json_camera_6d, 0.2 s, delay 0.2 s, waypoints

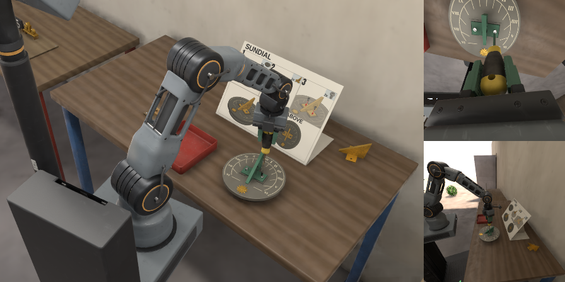R 169 -14 1393, -3 74 67, 97 20 -17, 31. Base. Camera 1982, 3 -74 -67
{"arm": {"position": [0.169, -0.014, 1.393], "rotation": [0.259, -0.644, 0.720, 0.965, 0.196, -0.172], "gripper": 0.031}, "base": [0.000, 0.000, 0.000]}

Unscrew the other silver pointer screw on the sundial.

{"arm": {"position": [0.172, -0.012, 1.392], "rotation": [0.945, -0.197, 0.260, 0.324, 0.643, -0.694], "gripper": 0.001}, "base": [0.000, 0.000, 0.000]}
